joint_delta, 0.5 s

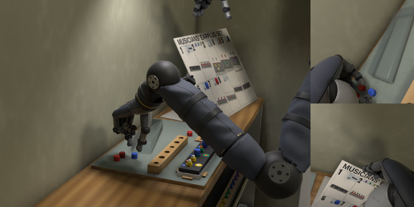R joints 106 9 -75 86 -112 99 -107, 550 46 344, 0 0 -100, 100 0 0, 96, tips 15 -12 123, 21 106 124, 4 106 125, -13 107 122, -28 104 102. L joints 4 34 25 110 -134 85 167, 478 443 49, 5 -1 -100, -99 11 -5, 11, tips 15 -29 124, 15 -66 126, 6 -43 74, -10 -40 66, -21 -39 59. Torso joints 665. Camera -274 1198 446, 65 -71 -27, -74 -68 3

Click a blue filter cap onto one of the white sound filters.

L491491497492494483491501t500500500i499500500m500500500r500500500l501500499
